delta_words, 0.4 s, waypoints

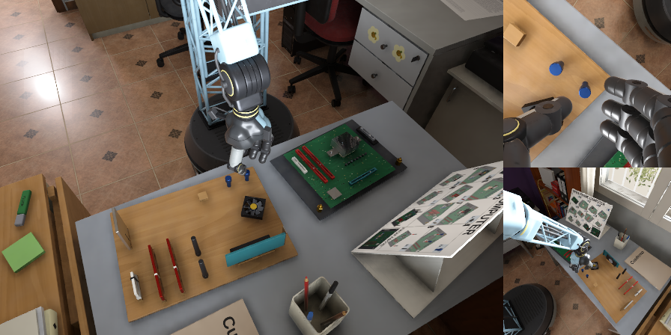R -19 717 573, 0 100 0, 49 0 87, 36, tips 0 -30 176, 30 28 178, 0 28 178, -30 29 178. Camera 1552, -1 79 61, 100 1 0

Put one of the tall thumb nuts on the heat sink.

R left 3 down 1 near 1 tipaway 0 close 1t500501500i500499500m500499500r500500500
